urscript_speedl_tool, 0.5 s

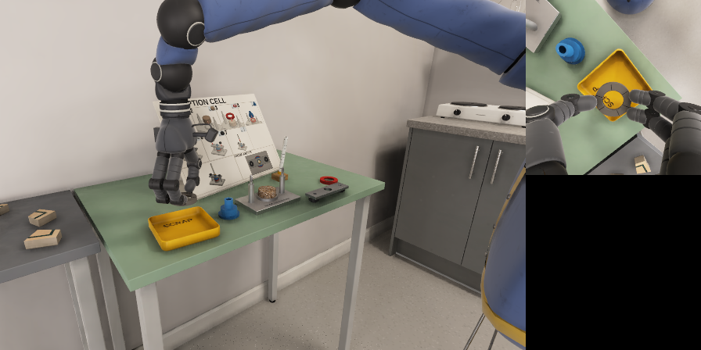R -174 273 635, 1 100 0, -20 0 -98, 47, tips 0 -37 161, 15 32 161, -15 32 160. Base. Camera 359, 0 33 94, 100 -1 0

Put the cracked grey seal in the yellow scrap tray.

speedl(in_tool([-0.002, 0.002, 0.048, 0.01, 0.00, 0.03]), a=5)
rq_move(202)
set_thumb([0.000, 0.000, 0.000])
set_index([0.000, 0.000, 0.000])
set_middle([0.000, 0.000, 0.000])
set_base([0.000, 0.000, 0.000])
